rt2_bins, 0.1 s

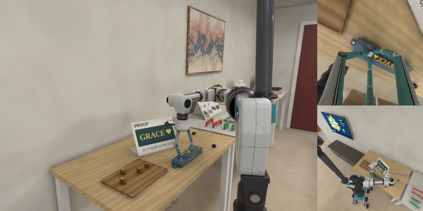R 315 -274 46, 0 0 -100, -39 -92 0, 14, tips 0 -11 198, 14 6 199, -13 6 199. Base. Camera 160 769 544, 26 -94 -21, -96 -26 0

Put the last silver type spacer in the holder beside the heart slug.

0 128 128 128 128 128 128 255 128 128 128 130 129 129 126 129 129 128 128 128
